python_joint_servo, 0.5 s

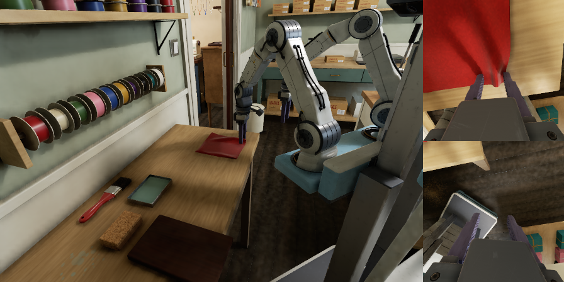R joints -26 20 111 0 49 -3, 629 -12 93, 0 0 -100, 49 -87 0, 50. L joints 4 28 117 0 36 35, 661 212 21, 0 0 -100, 63 -78 0, 36. Torso joints 687. Camera -152 741 537, 80 -36 -48, -43 -90 -4
right.servo_j([-0.459, 0.357, 1.935, 0.005, 0.854, -0.060])
right.gripper.move(0.050)
left.servo_j([0.072, 0.484, 2.038, 0.004, 0.622, 0.607])
left.gripper.move(0.036)
torso.move(0.687)

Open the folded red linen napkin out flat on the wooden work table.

left.servo_j([0.060, 0.468, 2.042, 0.004, 0.633, 0.620])
left.gripper.move(0.023)
